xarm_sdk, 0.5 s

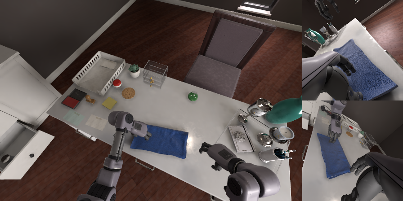R 355 -223 937, 0 0 -100, 76 64 0, 60, tips 15 9 125, 24 84 125, 5 84 125, -11 40 66, -27 37 60. L 426 115 789, 0 -4 -100, -1 100 -4, 50, tips 15 -15 124, 23 -79 125, 5 -80 125, -11 -40 66, -27 -37 60. Base. Head 12 60. Camera 225 14 1597, 49 10 -87, 21 -98 0
right.set_servo_cartesian([355.1, -222.9, 937.4, -179.8, 0.0, 130.1])
right.set_gripper_position(534)
right.move_thumb(15.5, 8.9, 124.5)
right.move_index(23.9, 84.1, 125.4)
right.move_middle(5.0, 84.2, 125.2)
right.move_ring(-11.3, 39.8, 66.3)
right.move_little(-27.0, 37.3, 59.9)
left.set_servo_cartesian([426.5, 115.4, 788.9, -177.8, -0.1, -179.7])
left.set_gripper_position(442)
left.move_thumb(14.8, -14.5, 124.4)
left.move_index(23.4, -79.2, 125.3)
left.move_middle(5.0, -79.7, 125.3)
left.move_ring(-11.3, -39.8, 66.0)
left.move_little(-27.0, -37.3, 59.6)
base.move(0.0, 0.0, 0.0)
head.move(11.9, 59.9)

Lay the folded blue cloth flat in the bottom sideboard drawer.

right.set_servo_cartesian([355.0, -222.6, 937.3, -179.8, -0.1, 130.1])
right.set_gripper_position(533)
right.move_thumb(15.6, 8.9, 124.5)
right.move_index(23.8, 84.7, 125.4)
right.move_middle(5.0, 85.0, 124.4)
right.move_ring(-11.3, 39.6, 66.6)
right.move_little(-27.0, 37.3, 60.2)
left.set_servo_cartesian([426.3, 113.8, 776.5, -177.8, 0.2, -179.6])
left.set_gripper_position(399)
left.move_thumb(15.2, -18.6, 124.2)
left.move_index(23.4, -77.2, 125.3)
left.move_middle(5.0, -77.6, 125.2)
left.move_ring(-11.5, -39.7, 66.1)
left.move_little(-27.3, -37.2, 59.6)
base.move(-0.1, -0.1, 0.0)
